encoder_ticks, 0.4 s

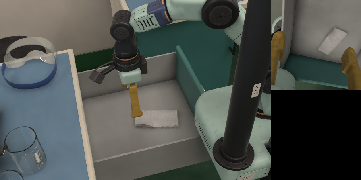R joints -71 31 81 0 68 -19, 171 319 238, 0 0 -100, 100 0 0, 100. Torso joints 580. Camera -449 408 889, 70 -11 -71, -23 -97 -7
1243,2401,2965,2049,2824,1829,100,580

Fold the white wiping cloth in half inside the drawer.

done
